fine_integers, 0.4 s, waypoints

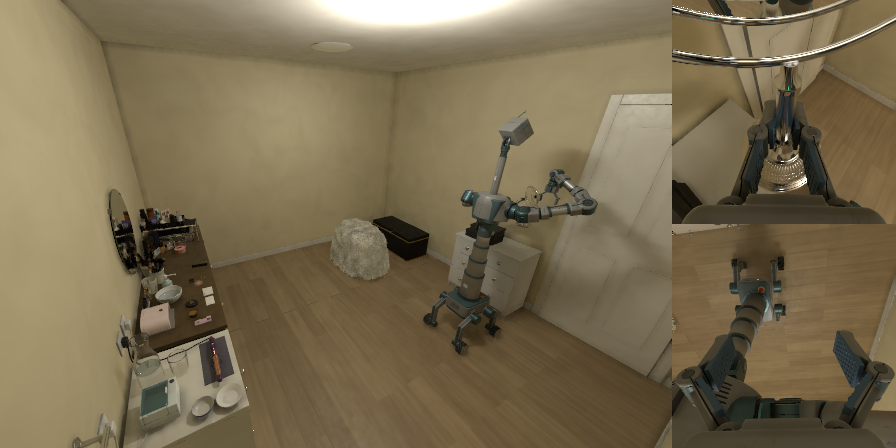R 312 -226 549, 0 0 -100, 0 -100 0, 96. L 527 -10 341, 59 -65 -47, -74 -67 0, 13. Base. Camera -1996 -1267 1170, 42 82 -39, 90 -44 2
31157,-22629,54870,-31404,4,72,9600,52680,-953,34086,21815,-9708,13052,1293,0,0,0

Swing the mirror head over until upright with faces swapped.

30993,-22601,54917,-31406,0,30,9600,52522,-913,34314,21820,-9722,13082,43,3626,1178,573
